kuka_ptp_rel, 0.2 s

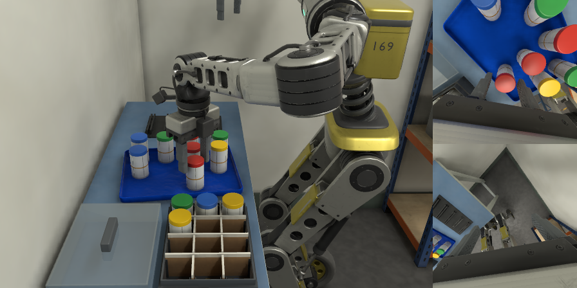R joints 110 73 -82 121 -71 110 -109, 331 -304 267, 0 0 -100, -34 -94 0, 110. L joints 96 77 -108 125 83 -79 12, 337 311 70, 0 0 -100, -59 -81 0, 54. Torso joints 381. Base. Camera 191 1054 533, 11 -87 -48, -99 -13 1

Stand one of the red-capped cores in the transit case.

L: PTP_REL {A1 0.05, A2 0.07, A3 0.07, A4 0.11, A5 0.06, A6 -0.11, A7 0.02}
L: GRIP(50.5)
